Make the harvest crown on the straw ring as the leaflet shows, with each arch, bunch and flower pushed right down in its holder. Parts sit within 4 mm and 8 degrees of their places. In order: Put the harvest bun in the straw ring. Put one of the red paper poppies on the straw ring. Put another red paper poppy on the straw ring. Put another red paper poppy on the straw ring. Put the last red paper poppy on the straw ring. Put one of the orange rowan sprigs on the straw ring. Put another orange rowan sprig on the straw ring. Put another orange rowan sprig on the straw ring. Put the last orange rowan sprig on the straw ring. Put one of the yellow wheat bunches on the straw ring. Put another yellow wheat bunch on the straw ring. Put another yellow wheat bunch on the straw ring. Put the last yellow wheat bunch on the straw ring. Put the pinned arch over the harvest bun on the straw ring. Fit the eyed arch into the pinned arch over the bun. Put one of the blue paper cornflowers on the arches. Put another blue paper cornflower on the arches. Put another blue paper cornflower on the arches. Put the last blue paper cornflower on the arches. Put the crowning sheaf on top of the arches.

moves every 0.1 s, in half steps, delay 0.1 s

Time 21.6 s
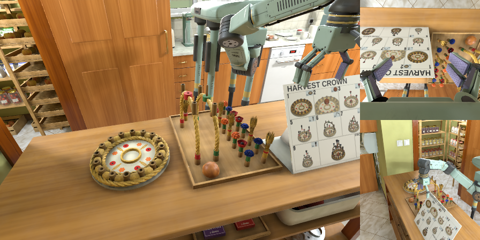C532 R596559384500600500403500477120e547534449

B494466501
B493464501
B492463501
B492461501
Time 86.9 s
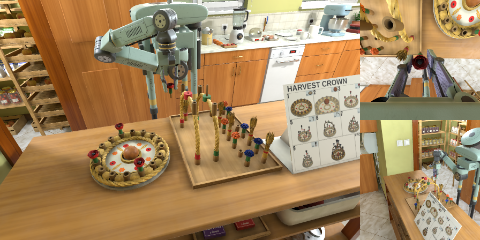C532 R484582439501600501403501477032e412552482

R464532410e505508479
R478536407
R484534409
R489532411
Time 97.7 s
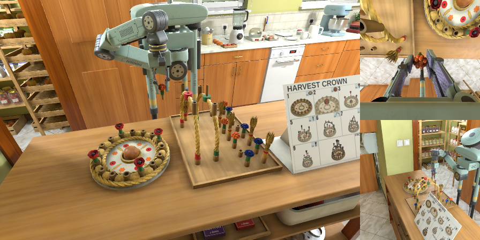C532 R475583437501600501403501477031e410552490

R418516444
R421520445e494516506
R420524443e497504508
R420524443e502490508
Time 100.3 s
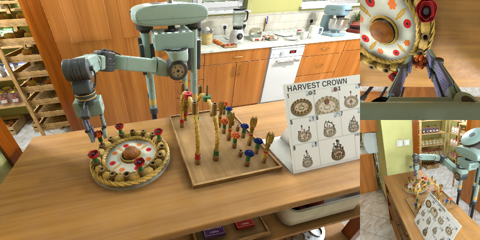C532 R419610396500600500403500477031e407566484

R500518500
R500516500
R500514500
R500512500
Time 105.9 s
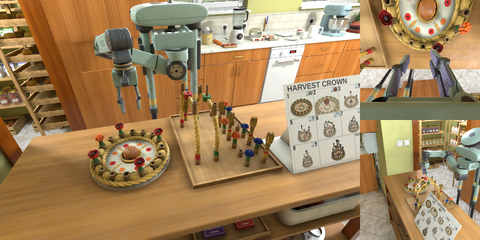C532 R449592421499600500403499477049e407554498

R571484562
R572486564
R576488566e506486508
R581488559e505494484
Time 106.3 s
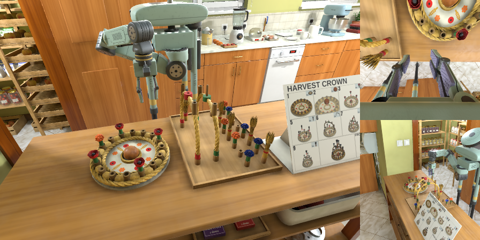C532 R466589435499600500403499477049e409549502

R584488548e507498458
R592490542e512500433
R597492537e520498413
R599494529e530492403
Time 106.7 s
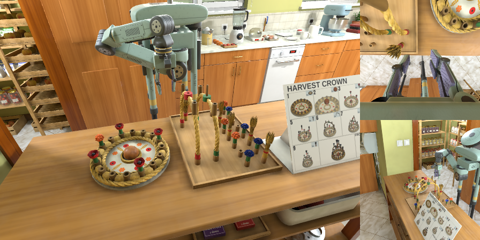C532 R484586447499600500403499477049e411548494

R598500523e542490399
R602500521e556478405
R603500520e568480398
R601504519e575496390
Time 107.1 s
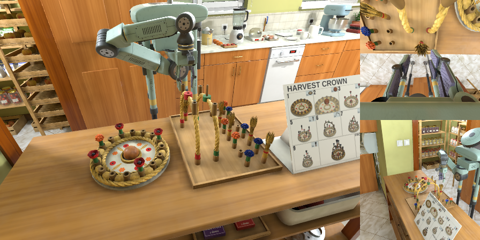C532 R506586453499600500403499477049e420543473

R598510518e584502397
R599518520e594514396
R597526521e600518407
R594532520e603520416
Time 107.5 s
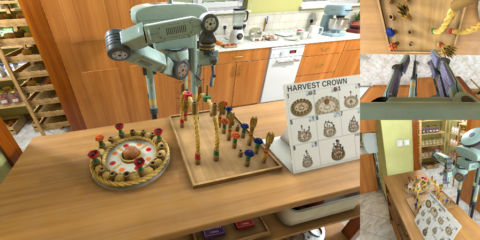C532 R527588457499600500403499477049e439543450

R587538520e601528426
R573556518e587538438
R555572514
R529574507
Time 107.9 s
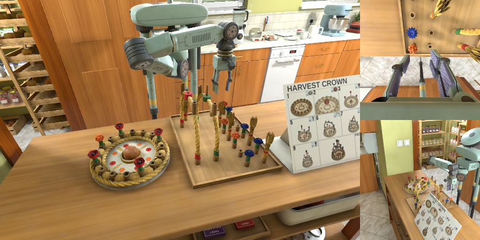C532 R546597462499600501403499477049e462548434

R508570503e506530486
R502562499
R504550498
R502528499
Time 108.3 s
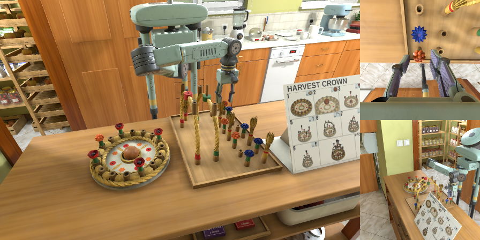C532 R550613463499600501403500477049e466554430

R500508500
hold
R500500500
hold
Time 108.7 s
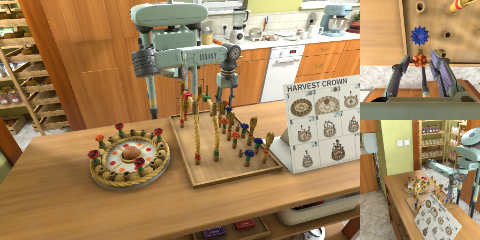C532 R550616463500600500403500477049e466555430

R502504499
R501506497500500500478
R501504497
hold
hold
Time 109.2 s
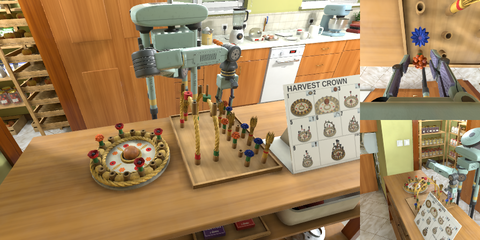C532 R550617462500600501403500477045e466555429

hold
hold
hold
R500500500500500500495
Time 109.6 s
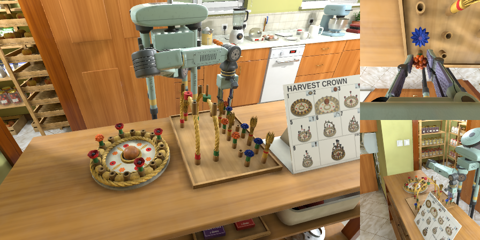C532 R550617462500600501403500477031e466555429

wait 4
R500494500
R499488498
R499484498
R500482500
R500480500
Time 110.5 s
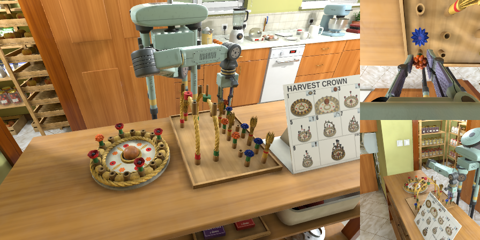C532 R550615462500600501403500477031e466555430

R499478498
R500476500
R501472502
R501464502
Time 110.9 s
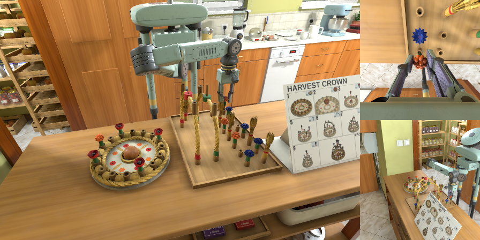C532 R550610462500600501403500477031e465553431

R499456498
R493448495e493488508
R482440491
R457440482
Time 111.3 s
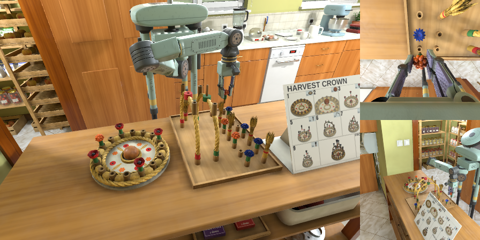C532 R550600462500600500403500477031e465549432

R437446475
R425452469e431520523
R420458468
R416464470e423510543
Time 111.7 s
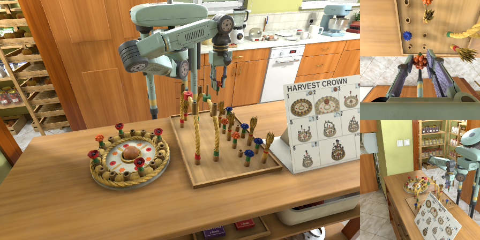C532 R537588457501600500403501477031e452551437

R415470472e418494559
R413480476e413490575
R410492480e414494586
R405498478e415492601
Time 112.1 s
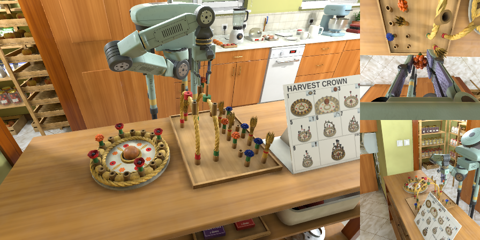C532 R519581451501600501403501477031e434552449

R403500479e424498601
R405502478e437498603
R407502474e449494604
R409506469e460494596
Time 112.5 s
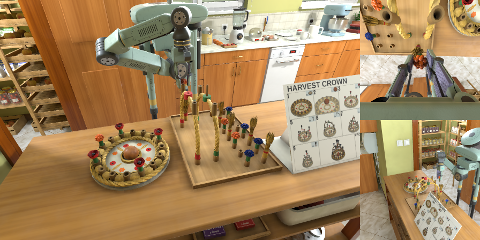C532 R498581446501600501403501477031e417552472

R410512462e469504575
R414518453e479506559
R420522447e486504546
R428528441
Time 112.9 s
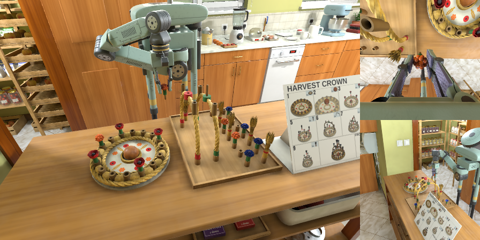C532 R478583438501600501403501477031e410552489

R436536434e495508507
R438542433e499498507
R442542442
R457548457
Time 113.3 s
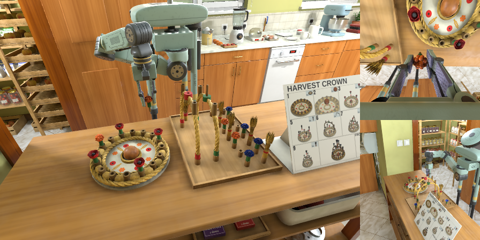C532 R463591424500600502403501477031e409554492

R474554473
R489552488
R498544496
R500526500
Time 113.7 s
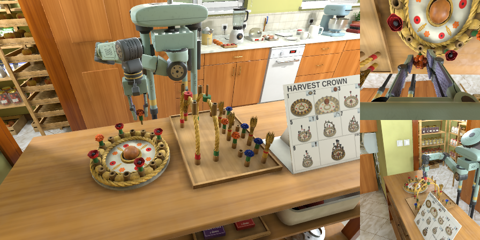C532 R456602418500600501403500477031e407559491

hold
hold
hold
hold
R503510496
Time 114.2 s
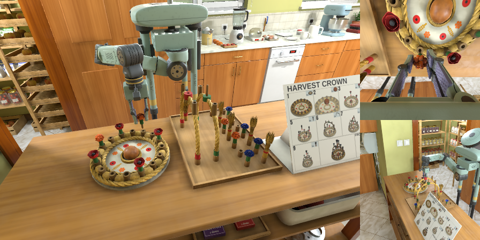C532 R456605418500600500403500477031e406561491

R504520491
R503516494
hold
hold
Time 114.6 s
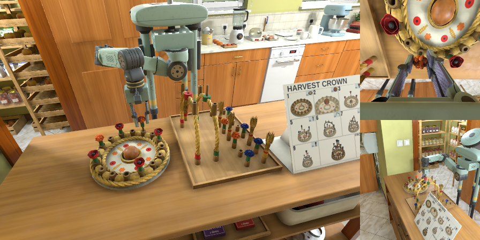C532 R456608417500600501403500477031e406562490

hold
R497506499
R497512499
R500516500
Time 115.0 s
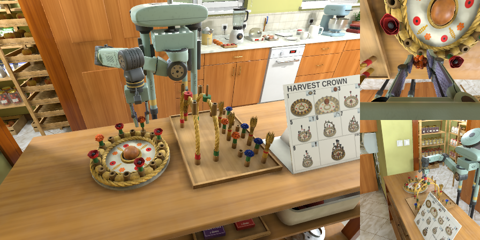C532 R456608417500600501403500477031e406562490

R500520500
R500522500
R501522502
R501516502
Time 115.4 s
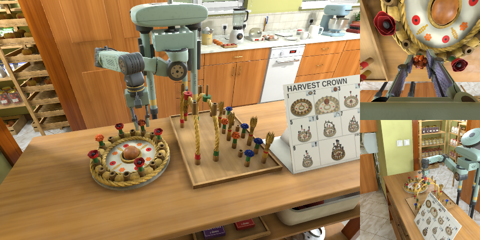C532 R456612417500600501403500477031e406564490

R500510500
R500512500
R499514498
R499516498
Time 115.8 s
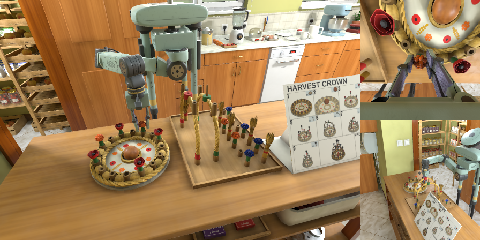C532 R456614417500600500403500477031e405565490

R499516498500500500500
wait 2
R501508497
R501504497500500500520
hold
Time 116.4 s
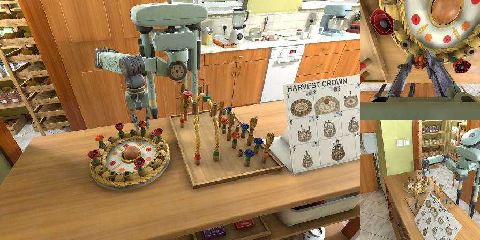C532 R456614417500600500403500477031e405565490

R502504499
hold
R500498500
hold
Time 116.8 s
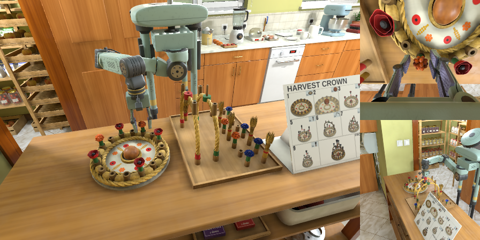C532 R456615417500600500403500477050e405565490

hold
hold
R502476499
R502450499
R505432504
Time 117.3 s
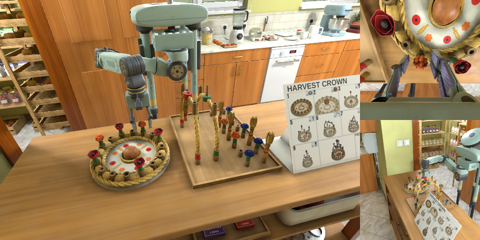C532 R456612417500600500403500477051e406564490

R512426514502500499503
R530428532
R548434547500500500500
R557440556500500500495
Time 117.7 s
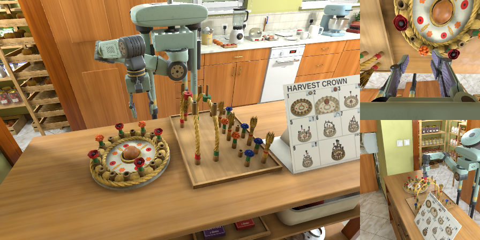C532 R460597420500600500403500477054e408556491

R557446556
R560448559e511472499
R566452560e509484482
R575460556e513490464
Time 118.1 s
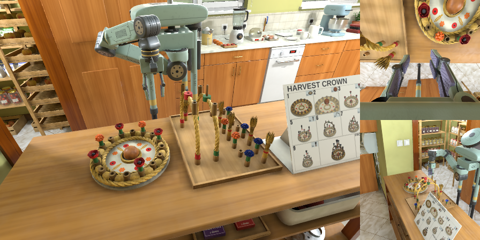C532 R472584433500600499403500477049e410548493

R580468548e520496444
R585476537e528494429
R591482531e537492415
R594492525e547482421
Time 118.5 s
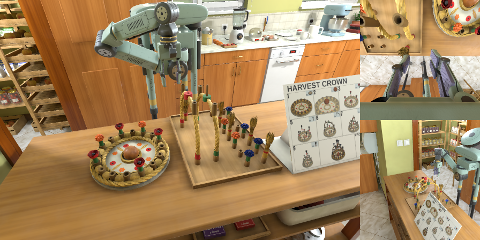C532 R490576443500600499403500477049e415546482

R600500522e557472427
R599502520e561464436
R593500514e566476429
R592504494e574498413
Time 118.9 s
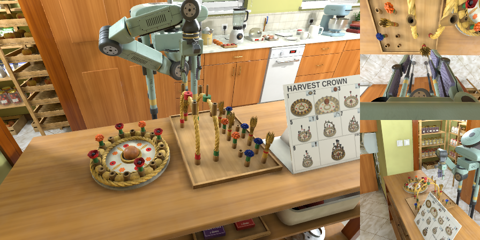C532 R511575448499600500403499477049e427540467

R589512471e577508414
R578518447e571510429
R563522431e561530432
R549532422e551540439
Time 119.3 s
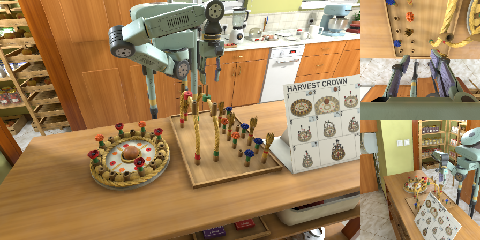C532 R530577443499600501403500477049e443540449

R540546422
R535564434
R528578451
R519590467
